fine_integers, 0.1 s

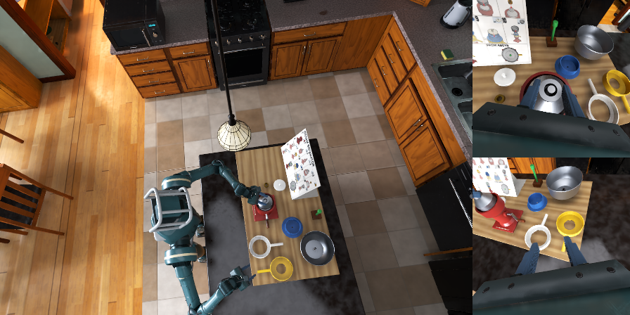R 422 -344 1219, 64 30 -70, 42 -91 -1, 49. L 582 59 1164, 70 -26 -67, -35 -94 0, 42. Base. Camera 446 -385 2900, 0 41 -91, 99 -15 -7
42202,-34391,121871,-26886,-5879,-11162,4927,58240,5941,116441,27023,-4809,12067,4246,0,0,0

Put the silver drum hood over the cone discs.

42193,-34408,121873,-26886,-5876,-11160,4927,58253,5843,115140,27008,-4816,12074,3252,-26,19,-1
